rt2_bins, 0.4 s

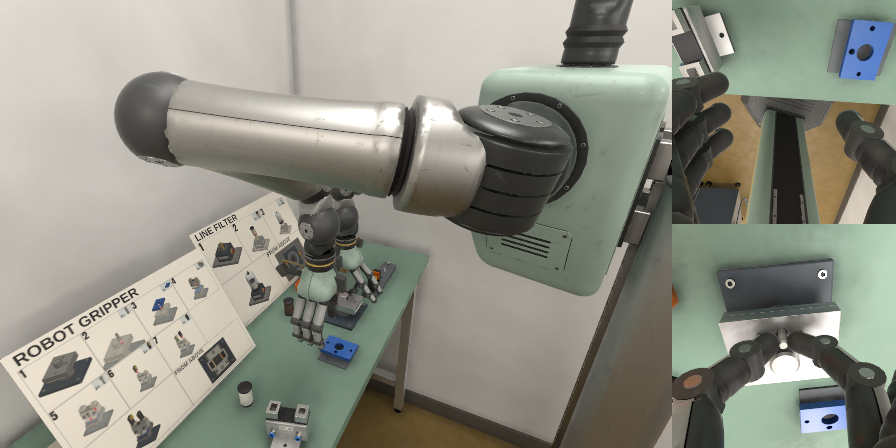R 524 -90 75, -6 0 -100, -97 -25 6, 5, tips 0 -13 145, 23 93 137, 0 10 146, -23 92 138. L 381 172 195, 1 -1 -100, 26 -97 1, 76, tips 0 47 145, 23 -46 146, 0 -46 146, -23 -46 146. Base. Camera -39 609 714, 59 -68 -43, -76 -66 0

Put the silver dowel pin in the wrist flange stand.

0 128 128 128 128 128 128 241 128 126 129 128 128 128 128 131 129 128 125 131 128 128 128 128 128 128 101 128 128 128 128 128 128 128 128 128 128 128 128 128 128 128
